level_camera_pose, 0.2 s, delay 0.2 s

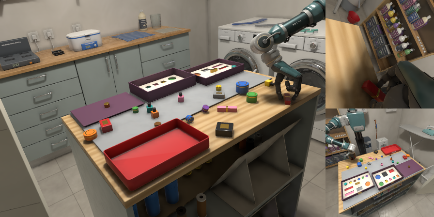R 426 430 854, -8 98 -21, 94 0 -34, 16, tips 15 25 124, 15 69 125, 7 43 74, -10 40 66, -21 39 59. Base. Camera 449, -5 45 89, 99 10 0
R606608464492598479594500466016t500500500i500500500m500500500r500500500l500500500 B500500500

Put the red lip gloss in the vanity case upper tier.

R606608464492598479594500466004t500508499i501491499
